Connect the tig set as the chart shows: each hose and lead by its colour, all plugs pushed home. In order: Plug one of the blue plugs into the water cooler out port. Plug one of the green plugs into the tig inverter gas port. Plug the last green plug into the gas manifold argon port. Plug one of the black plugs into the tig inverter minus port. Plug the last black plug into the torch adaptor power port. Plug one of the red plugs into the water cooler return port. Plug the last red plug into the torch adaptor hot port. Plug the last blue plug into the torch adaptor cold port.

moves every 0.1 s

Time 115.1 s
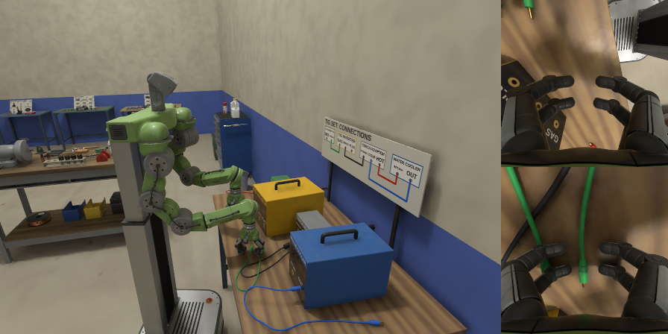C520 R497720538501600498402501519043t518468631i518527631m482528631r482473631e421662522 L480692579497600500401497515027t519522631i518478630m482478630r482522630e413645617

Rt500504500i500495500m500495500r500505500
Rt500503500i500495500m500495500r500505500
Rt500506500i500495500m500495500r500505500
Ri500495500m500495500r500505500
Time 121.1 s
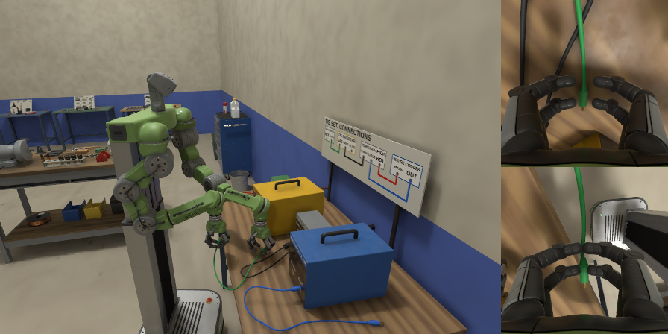C520 R457706534501600498401502510000t518490631i518505631m482511630r482487630e384656514 L511713532497600502414497550021t519518630i518481630m482481630r482519630e451643583

L499515501t500499501i500502501m500502501r500498501
L499509501t500497501i500504501m500504501r500496501
L499504500t500496500i500505500m500505500r500495500
Lt500496500i500505500m500505500r500495500
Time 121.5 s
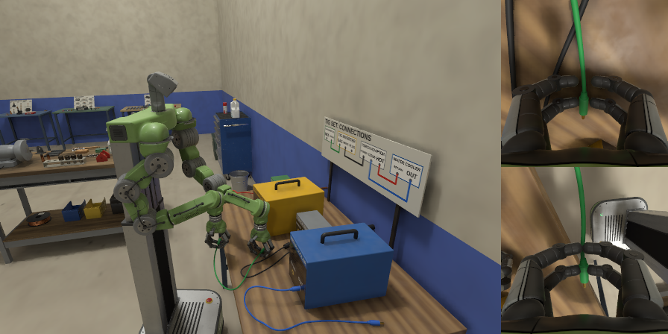C520 R458706534501600498401501510000t518490631i518505631m482511630r482487630e384656514 L511716532497600502414497551014t519515631i518485631m482485631r482515631e451644583

Lt500496500i500505500m500505500r500495500
Li500505500m500505500r500495500
Lt500497500i500505500m500500499r500500499
L500500501t500496500i500505500m500500499r500500499
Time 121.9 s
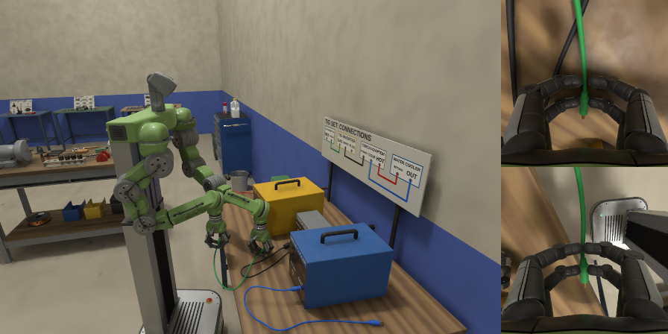C520 R458706534501600498401502510000t518490631i518505631m482511630r482487630e384656514 L510716532498600502414497551005t519511631i518490631m482486631r482514631e451644583

Lt500496500i500505500
Lt500496500i500505500
Lt500495499i500506499
Lt500494499i500504499
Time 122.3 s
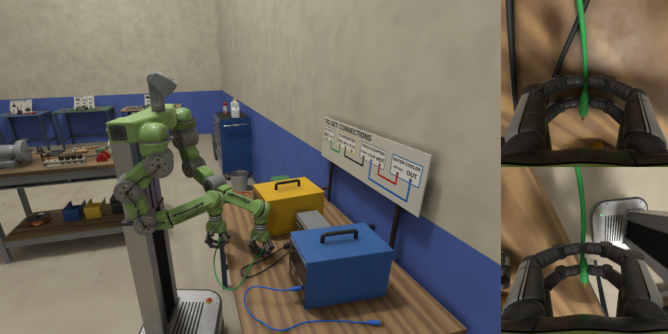C520 R458706534501600498401502510000t518490631i518505631m482511630r482487630e384656514 L511716532498600502414497551001t519509633i518492632m482486631r482514631e451644583

L499499501500501500500t500492493i500513491m500512494r500488494
Lt500484487i500524481m500523485r500477485
Lt500479481i500532471m500530477r500470477
hold
